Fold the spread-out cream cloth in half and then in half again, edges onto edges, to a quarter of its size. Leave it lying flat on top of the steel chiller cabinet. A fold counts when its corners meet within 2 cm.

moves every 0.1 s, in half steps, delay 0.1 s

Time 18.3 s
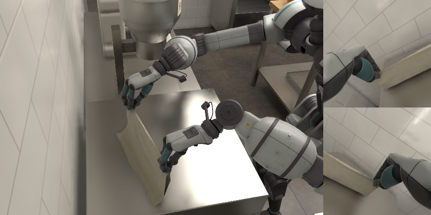C542 R478696467465592483417461461000t519546655i526562654m506559654e550699589 L511695395465592483583539540000t520452654i526435655m506438653e648674350

R568576535508498488500e525536542 L569574531506500487500
R566578534508498488500 L567578530506500487500
R562576532505500489500 L566576530505500489500
R558566531505500489500 L562568528504498491500
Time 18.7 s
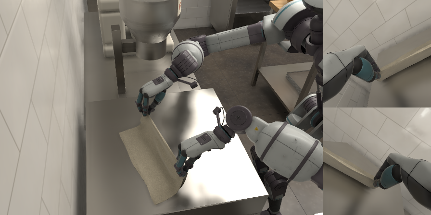C542 R491712474471595486414468459000t519546655i526562654m506559654e555707598 L525710402471595486586532541000t520452654i526435655m506438653e655675348

R557560528504500491500 L558560526504498491500e527500494
R551550528504500491500 L553550524504500491500
R546542525503500493500 L547542521503500493500
R535528520504500495500t505528489i503484493m500495496 L536532516503500493500t504475491i503519493m500504498
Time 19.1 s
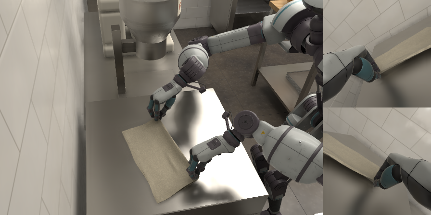C542 R502722479476596488413473459000t519546655i526562654m506559654e560712604 L536721407476596489587527542000t520452654i526435655m506438653e660676347

R521516512504500495500t503513494i503497498m499506499 L522518510t503490495i504506497m500494500
R509504504502500495500t501492499i502514501m500514500 L510506502501500494500t501509499i502488500m500484501
R505498502502500495500t500483500i500516500m500520501 L506500501501500492500t500516500i501480500m500478502
R507498503503500493500t501481500i500521500m500516501 L507498503503500493500t500518500i500479499
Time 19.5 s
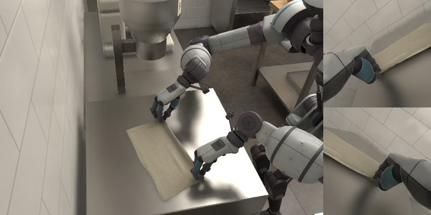C542 R505724480479597490412477458012t521541653i530573655m506573654e560712605 L539723408480597490588523542014t522459653i529427656m506423654e661676347

R509496504504500491500t500489500i500513500m500513501 L510496507506500492500t500511500i501487499
R513494506504500491500t500497499e495498491 L512496508504500491500i501496500
R514494504504500491500i500501500m500503500 L513494506504500491500
R513494506507500490500 L513492506504500491500t500500501i500501500
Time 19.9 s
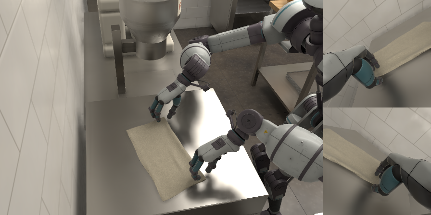C542 R508723482485599492411483458034t521531653i530586655m506585655e559711604 L542722409486599493589516543035t522470653i530414655m506415655e661675347

R511486505507498490500 L511484505504500491500t500499500
R506478501503500493500 L506478507504504491500
R501470492502500495500 L498472510502510495500
R497466483 L491466511502516496500
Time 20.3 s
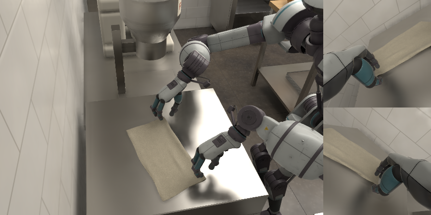C542 R510719482491599495410490457034t521531653i530585655m506585654e557708602 L544718411491599495591511540034t522469653i530415655m506415655e660674347

R491460476 L487462514501520498500
R491464472 L486464516501524498500
R491470467501500498500 L485472519503526499500
R491478467 L485478519503530499500e498486499
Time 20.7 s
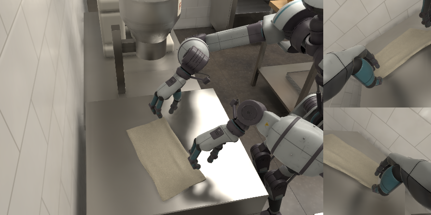C542 R508712476492600496410491457034t521531653i530585655m506585654e553703595 L541711414491600497596509525033t522469653i530415655m506415655e659672347

R489484462501500498500 L481484522501532498500
R487486461 L479486523501534498500
R487488461501500498500e489492456 L480488524501534498500
R489490466 L482490520501532498500
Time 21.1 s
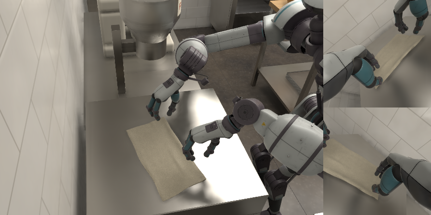C542 R505709469493600497410492457034t521531653i530585655m506585654e550701587 L537708419493600499600507502033t522469653i530415655m506415655e656671347

R492490470 L485492518503526499500
R496492480500500500500 L490494513503518499500
R498498490
hold
